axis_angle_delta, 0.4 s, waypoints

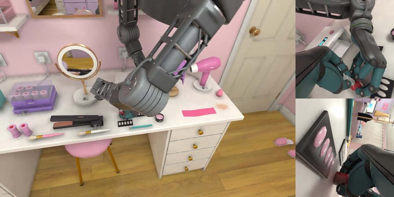R 195 -68 23, 70 -56 -44, 63 77 1, 24, tips 16 25 124, 23 64 125, 6 65 125, -10 43 56. L 202 -74 72, -1 0 -100, 82 57 -1, 2, tips 16 -38 124, 24 -60 126, 6 -50 124, -10 -43 56. Base. Camera 438 561 730, -40 -63 -66, -86 51 4

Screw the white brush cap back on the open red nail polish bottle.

right position: -0.1 0.0 0.0; rotation: -0.20 0.95 0.23 0.6; gripper: 1.0; thumb: -0.1 1.6 -0.4; index: -0.1 -0.8 -0.2; middle: 0.0 -0.8 -0.3; ring: 0.0 0.0 0.0
left position: 0.0 0.0 0.1; rotation: 0.00 0.00 1.00 3.1; gripper: 0.0; thumb: 0.0 -1.6 -0.6; index: -0.3 1.6 -0.6; middle: 0.0 -0.2 0.1; ring: 0.0 0.1 0.0
base: 0.0 0.0 0.0
